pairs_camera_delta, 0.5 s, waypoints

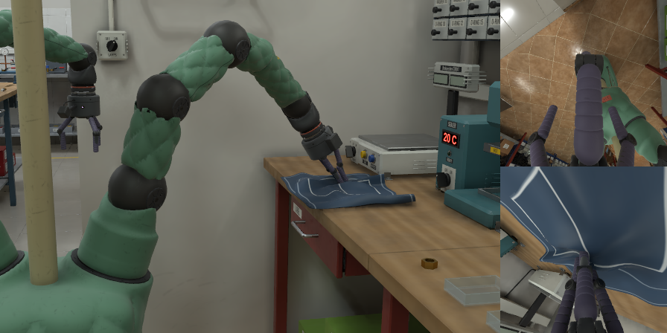R 244 36 1632, 52 81 27, -84 55 -4, 7. L -443 -47 1648, -1 98 20, 98 -3 18, 102. Camera 1269, 1 -98 -21

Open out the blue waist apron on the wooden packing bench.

R: position x=+5 y=-40 z=-29 rotation rx=-0.2 ry=-0.1 rz=+0.1 grip=-1 | L: position x=+0 y=+0 z=+0
